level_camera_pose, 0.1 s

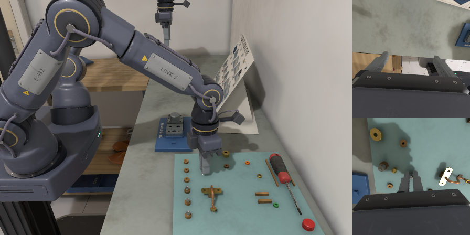R 60 468 580, 0 100 0, 25 0 -97, 8. L -48 249 1178, 0 100 0, -2 0 -100, 110. Base. Camera 1350, -2 47 88, 100 4 0
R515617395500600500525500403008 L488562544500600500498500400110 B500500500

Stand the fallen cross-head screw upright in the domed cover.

R515615395500600500525500403000
